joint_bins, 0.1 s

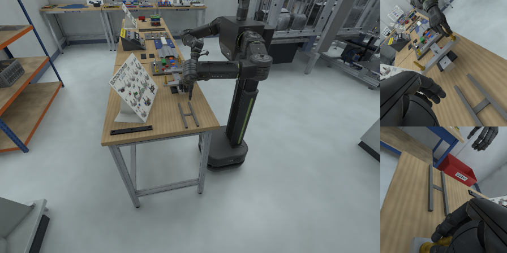R joints 64 37 -83 136 46 -69 40, 343 11 1019, 0 0 -100, 51 86 0, 6, tips 13 28 104, 20 43 105, 4 51 105, -8 36 47, -18 35 43. L joints 91 73 -93 87 127 -80 -80, 468 357 1091, 0 0 -100, 1 100 0, 64, tips 12 -1 105, 17 -77 105, 4 -77 105, -11 -78 102, -23 -79 90. Torso joints 816. Base. Camera 663 1138 1595, -19 -71 -67, -97 24 2

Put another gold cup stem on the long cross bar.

128 128 128 128 128 128 128 32 128 127 128 128 129 128 128 129 128 128 128 128 128 128 128 128 128 128 128 128 128 128 203 128 128 128 128 128 128 128 128 128 128 128 128 128 128 128 128 128 128 128
